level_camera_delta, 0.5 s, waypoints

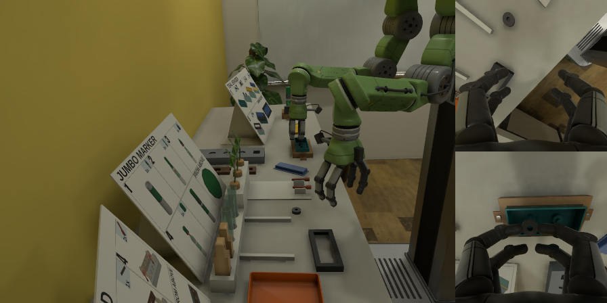R 236 484 1260, -7 100 1, -12 0 -99, 20, tips 18 -19 131, 18 17 131, -18 14 130, -18 -13 130. L 248 431 729, -1 100 3, 86 -1 50, 81, tips 18 52 147, 18 -45 146, -18 -45 146, -18 45 146. Base. Camera 526, -3 38 92, 100 8 0

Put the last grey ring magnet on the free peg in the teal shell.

R501504500500500500485t500502499i500496498m500500500r500500500 L426538569503572501467t500483488i500515484m500515484r500485484 B500500500
